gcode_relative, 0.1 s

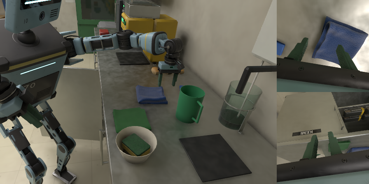R 423 -184 131, 29 37 -89, -78 62 0, 26. L 640 407 100, 0 -2 -100, -72 -70 1, 70. Camera 944 -434 568, -42 74 -52, 85 53 8

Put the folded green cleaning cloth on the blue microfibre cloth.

T2 G91 G1 X-4.0 Y-10.1 Z0.0 A0.3 B-0.3 C0.0 S69.8
